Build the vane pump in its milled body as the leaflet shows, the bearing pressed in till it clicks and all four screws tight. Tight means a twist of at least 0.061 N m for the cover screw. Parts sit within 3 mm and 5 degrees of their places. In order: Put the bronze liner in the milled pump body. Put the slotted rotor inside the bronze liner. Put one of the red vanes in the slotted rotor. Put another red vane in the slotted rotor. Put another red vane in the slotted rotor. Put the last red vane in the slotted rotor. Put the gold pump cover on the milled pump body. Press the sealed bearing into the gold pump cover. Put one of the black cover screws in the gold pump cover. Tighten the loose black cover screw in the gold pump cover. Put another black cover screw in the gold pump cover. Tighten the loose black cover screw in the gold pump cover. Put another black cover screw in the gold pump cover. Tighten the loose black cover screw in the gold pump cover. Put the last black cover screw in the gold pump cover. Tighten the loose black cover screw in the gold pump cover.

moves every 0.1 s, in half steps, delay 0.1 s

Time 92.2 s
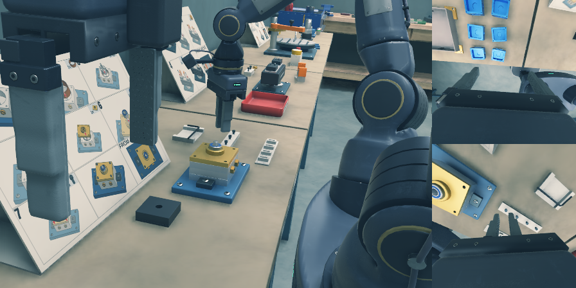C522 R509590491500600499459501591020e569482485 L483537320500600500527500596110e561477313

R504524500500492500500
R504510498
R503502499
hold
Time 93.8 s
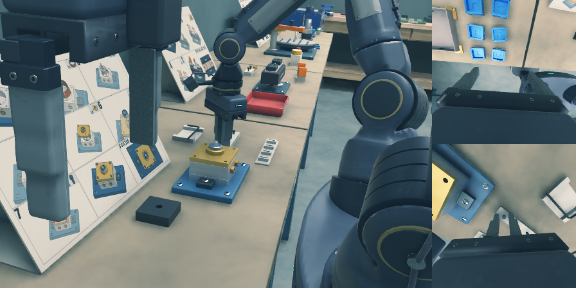C522 R509600492500600500451500587018e564485489 L483537320500600500527500596110e561477313

hold
hold
hold
hold
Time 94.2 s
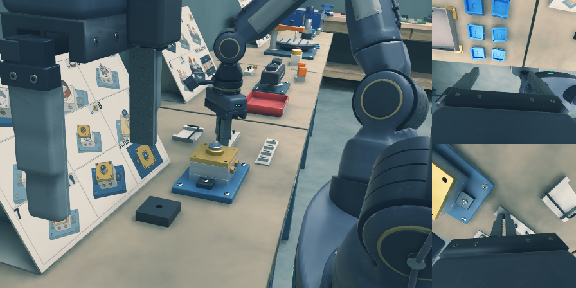C522 R509600492500600500451500587006e564485489 L483537320500600500527500596110e561477313

R501488498
R501476498500498500500
R502466497500492500500
R502462492500486500500
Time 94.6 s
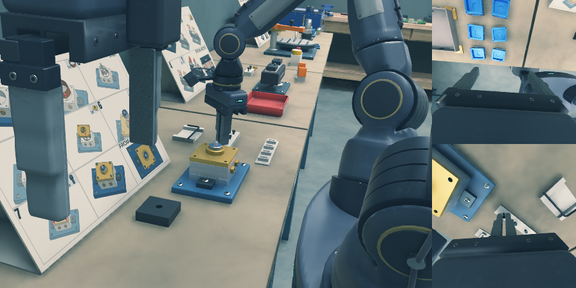C522 R509596492500600500450500587007e565484488 L483537320500600500527500596110e561477313

R506452478500480500500
R509444459500472500500
R513450437500468500500
R514462424498466499500
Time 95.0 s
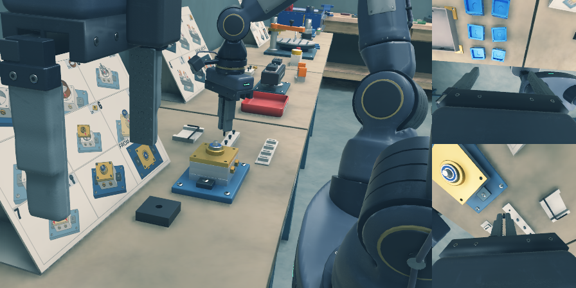C522 R510586486499600501435499576007e572480484 L483537320500600500527500596110e561477313

R512472418498466499500
R512478418500468500500
R512486435500474500500
R510492452497480501500
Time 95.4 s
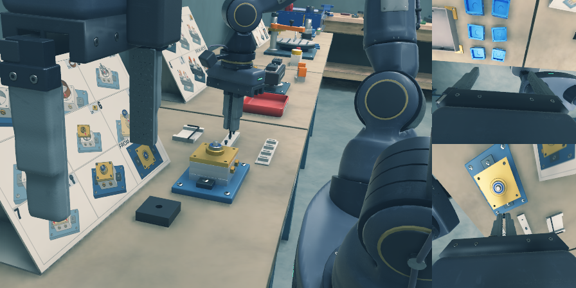C522 R513580468500600501419499558007e577478479 L483537320500600500527500596110e561477313

R506506475497488501500
R504514490500494500500
R503510499500496500500
hold
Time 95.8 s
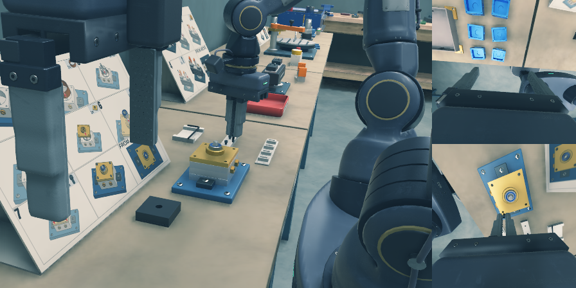C522 R514582464500600500414500551007e576478479 L483537320500600500527500596110e561477313

R502500501
hold
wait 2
R503502499501500498500
R505506499504500498500
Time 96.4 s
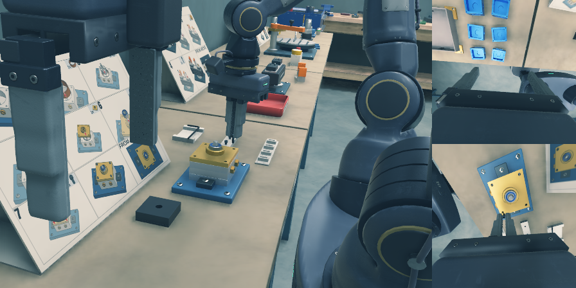C522 R514582464499600500414500551006e576478479 L483537320500600500527500596110e561477313

R507508500504502498500
R504510500
R504510500
R504510500
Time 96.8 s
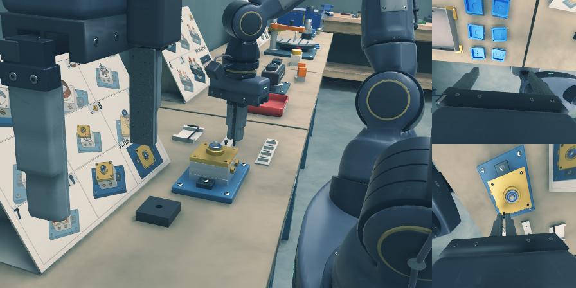C522 R514584464501600502414500551006e574478479 L483537320500600500527500596110e561477313

R503510499
R502510501
R502508501
R503508499
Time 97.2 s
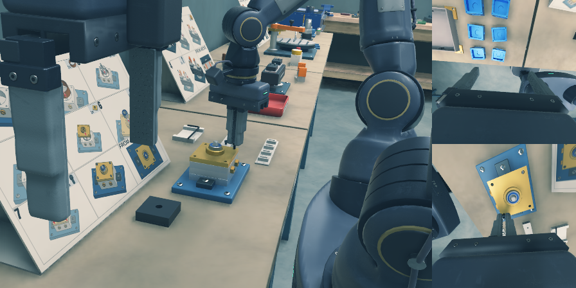C522 R515586464501600502414500551006e572479480 L483537320500600500527500596110e561477313

R503506499
hold
R503498499
hold
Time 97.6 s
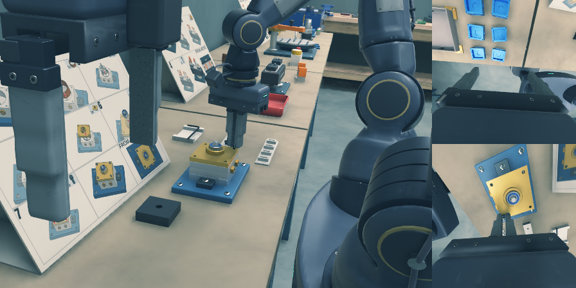C522 R515587464501600502414500551006e572479480 L483537320500600500527500596110e561477313

hold
hold
hold
hold
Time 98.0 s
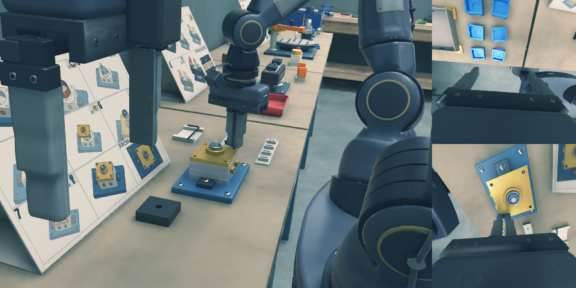C522 R515587464501600502414500551006e572479480 L483537320500600500527500596110e561477313

R503500499500544500500
R504500500500590500500
R504500500498606499500
R504500500498608499500
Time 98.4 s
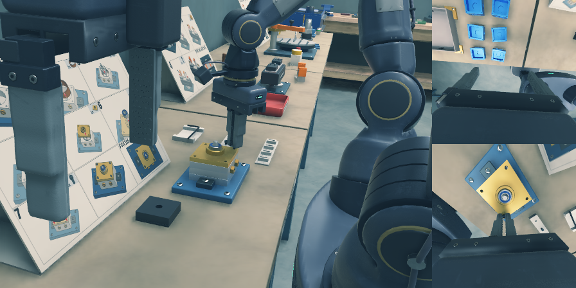C522 R515587464502600501452500588006e571478479 L483537320500600500527500596110e561477313

R504500500500612500500
R503500499501610498500
R503500499501608498500
R503500499500608500500
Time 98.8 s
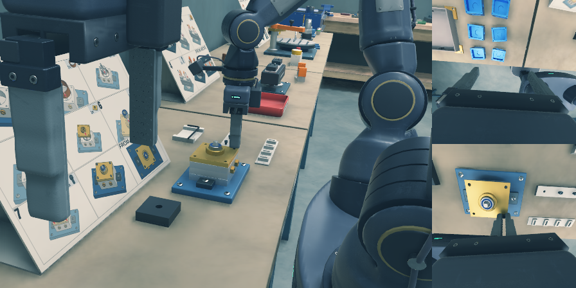C522 R514587464503600499523500597006e571478478 L483537320500600500527500596110e561477313

R503500499499610502500
R503500499500610500500
R502500501500610500500
R502500501500608500500
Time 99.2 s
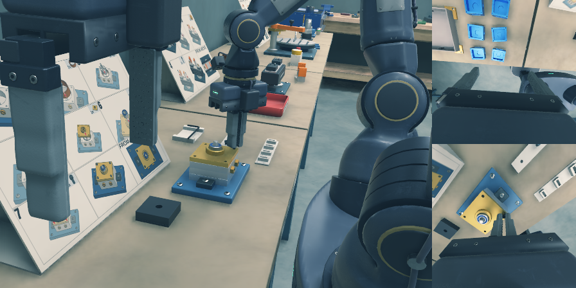C522 R514587464501600498587500548006e572477476 L483537320500600500527500596110e561477313

R502498501500606500500
R502498501500606500500
R502498501500608500500
R502498501500612500500
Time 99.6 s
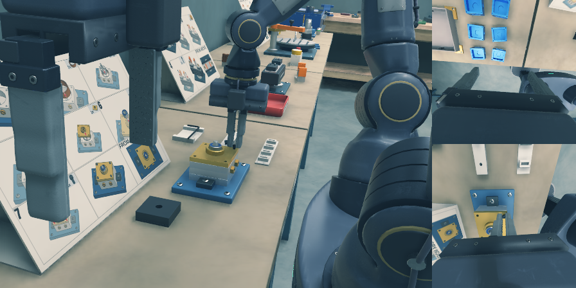C522 R514587464499600498595500470006e572476474 L483537320500600500527500596110e561477313

R502498501500610500500
R502498501500600500514
R502500501500564500508
hold
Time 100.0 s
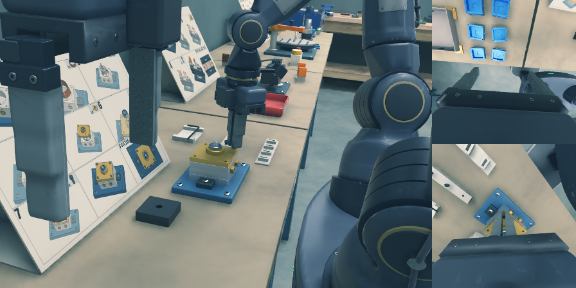C522 R514587464498600499548500412006e572475472 L483537320500600500527500596110e561477313

hold
R503498499
R503498499
hold
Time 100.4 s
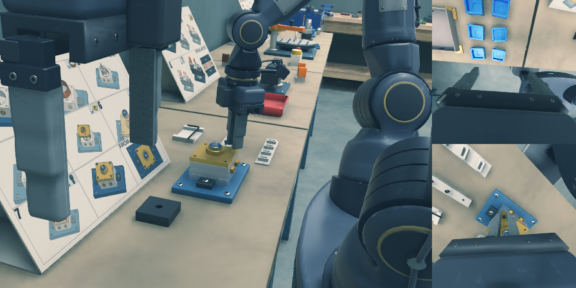C522 R514587464498600499545500411014e572475472 L483537320500600500527500596110e561477313

hold
R502500501502456501500
R503502499500410500500
R501502498500394500500
R500500500500394500500
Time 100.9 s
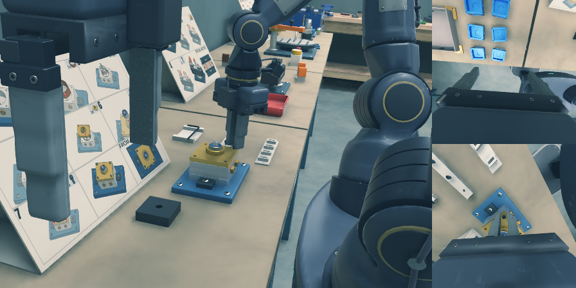C522 R514588464499600498578500438014e572476473 L483537320500600500527500596110e561477313

R502500501500394500500
R502500501500394500500
R502502501500394500500
R502502501500394500500e495508516
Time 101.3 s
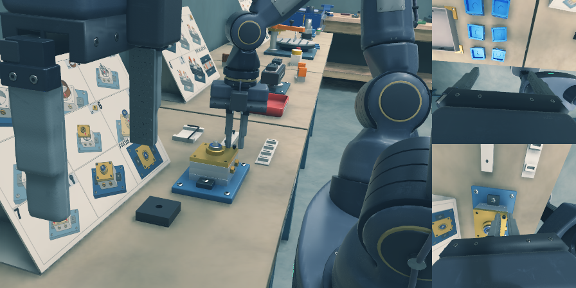C522 R514588464500600498600500504014e571476474 L483537320500600500527500596110e561477313

R503500499500394500500
R503500499500394500500
R503500499500392500500
R502500501500392500500
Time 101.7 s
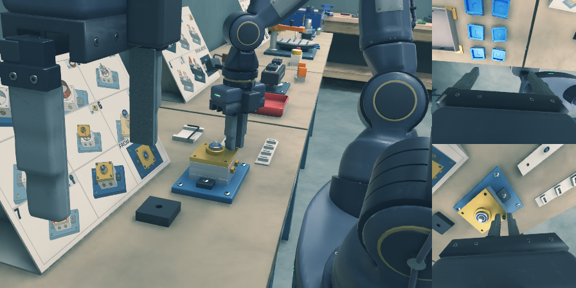C522 R514588464502600499566500575014e571477477 L483537320500600500527500596110e561477313

R502500501500394500500
R502498501500396500500
R502498501500394500500
R502500501500394500500
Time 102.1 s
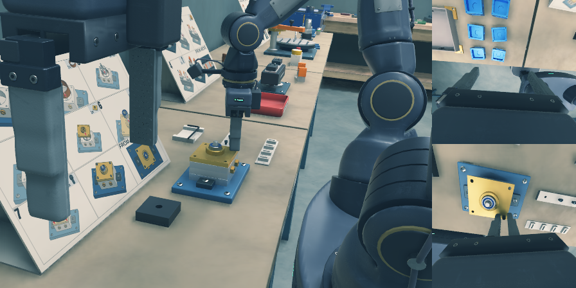C522 R514588464502600500481500598014e570478479 L483537320500600500527500596110e561477313

R502500501500396500500
R502498501500396500500
R501498498500394500500
R501500498500390500500
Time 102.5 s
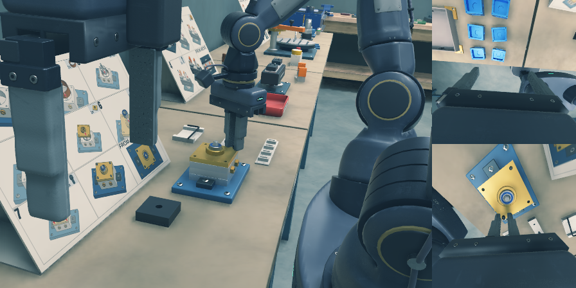C522 R514588464502600502416500554014e570479481 L483537320500600500527500596110e561477313

R502500501500394500500
R502500501500394500500
R502498501500396500500
R502498501500394500500
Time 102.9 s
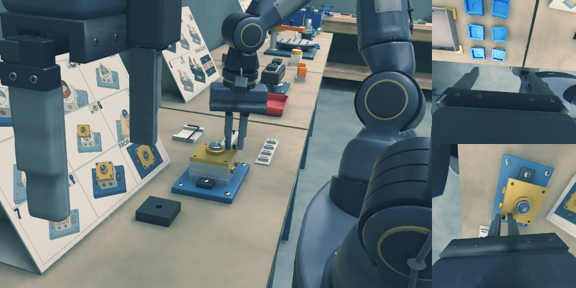C522 R514588464500600502401501486014e571480482 L483537320500600500527500596110e561477313

R502498501499392502500e508506514
R501500498499392502500
R503500499500394500500
R503498499500392500486
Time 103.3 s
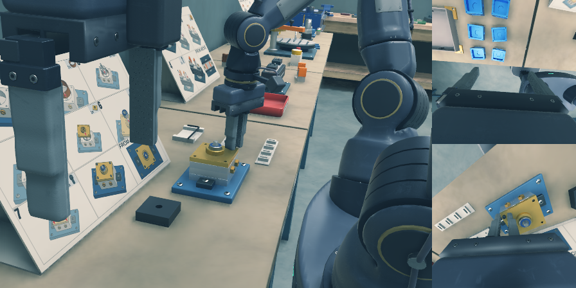C522 R514588464498600501451500413014e573481485 L483537320500600500527500596110e561477313

R503498499500394500500
R503500499500410500500
R501500498500482500500
R502500501500564500500
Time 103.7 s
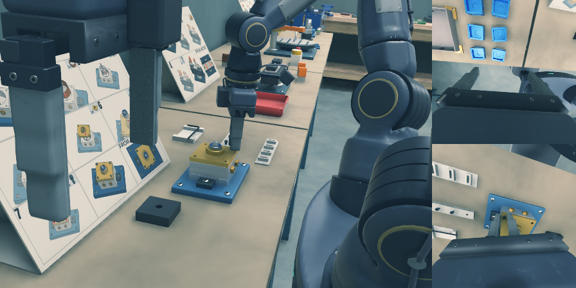C522 R514588464498600500515500401014e573482487 L483537320500600500527500596110e561477313

R499498502499600502500
R500498500499608502500
R500498500502608501500
R500498500500608500500
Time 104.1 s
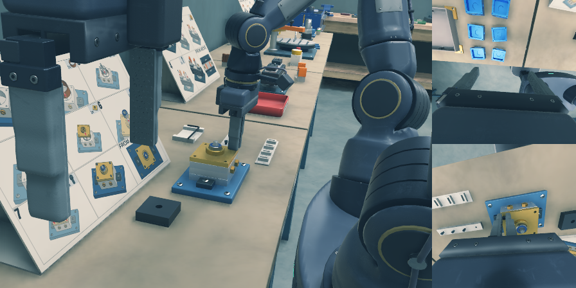C522 R515588464498600501445500416007e572480484 L483537320500600500527500596110e561477313

R500498500500604500500
R502500501500604500500
R501498503500606500500
R501498503500608500500e497500498
